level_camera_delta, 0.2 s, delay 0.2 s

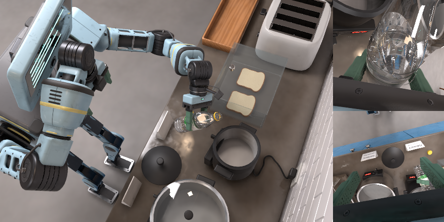R -290 895 515, 0 100 0, 43 0 90, 110. L 6 1173 529, -11 68 -72, -69 -57 -44, 64. Camera 1367, -8 89 45, 100 9 0

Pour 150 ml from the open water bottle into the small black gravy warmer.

R500500500 L507507453508500528490
